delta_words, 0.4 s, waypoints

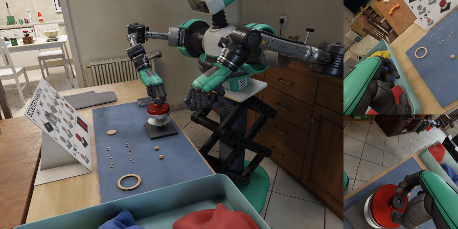R -88 415 1036, 0 100 0, 62 0 -78, 36, tips 15 21 124, 24 72 125, 6 73 126, -10 40 66, -22 39 59. L 75 312 670, 0 100 0, 97 0 22, 20, tips 17 -22 106, 17 -71 108, 6 -44 74, -10 -40 66, -21 -39 59. Base. Camera 572, -3 43 90, 100 6 0

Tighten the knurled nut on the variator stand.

R right 0 ccw 3 close 1t500500500i500499500m500499500r500500500l500500500 L right 0 tipnear 1 ccw 1t500500500m500500499r500500500l500500500 B500500500
